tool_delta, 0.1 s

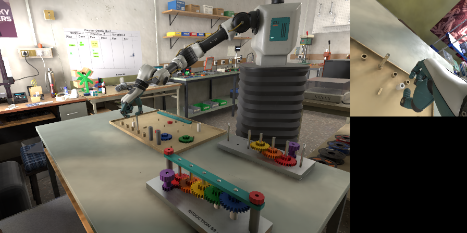R -206 288 927, 0 100 0, -79 0 -61, 15, tips 17 26 106, 17 68 108, 7 44 74, -10 41 66, -21 39 59. Base. Camera 1160, -1 30 95, 100 3 0

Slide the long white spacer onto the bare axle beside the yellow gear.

R500500502500500500501t500499501i500500500m500500500r500500500l500500500 B500500500
